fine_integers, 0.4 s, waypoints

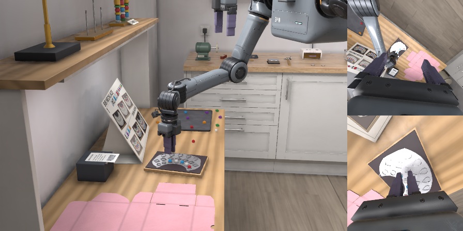R 503 -137 64, 0 0 -100, -81 -59 0, 17. L 316 -56 540, 0 0 -100, 0 100 0, 94. Base. Camera 917 1258 709, -28 -90 -32, -95 30 -1
50331,-13675,6388,-27984,14247,-23,1655,31578,-5628,53957,-1,-31412,-3,9400,0,0,0

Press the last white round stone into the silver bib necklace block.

43709,-25967,6792,-26669,16513,8,2355,31552,-5653,53947,-3,-31414,-9,9400,8,21,-1
